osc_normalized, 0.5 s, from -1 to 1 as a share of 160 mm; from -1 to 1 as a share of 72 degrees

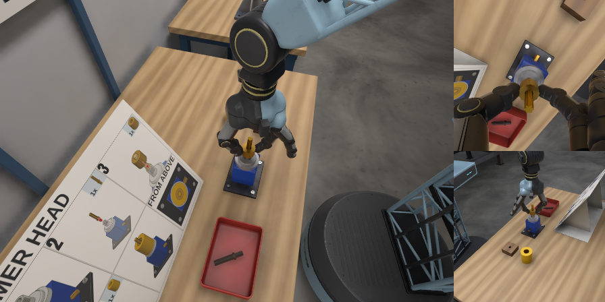R 654 -26 138, 0 0 -100, -97 -25 0, 24, tips 0 -25 175, 30 103 173, 0 22 177, -30 95 176. Camera 696 322 618, 1 -57 -82, -100 -6 2

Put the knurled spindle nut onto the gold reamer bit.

[-0.004, 0.001, -0.001, 0.001, 0.001, -0.375, 0.88, 0.000, 0.000, 0.000, 0.000, 0.000, 0.000, 0.000, 0.000, 0.000, 0.000, 0.000, 0.000]
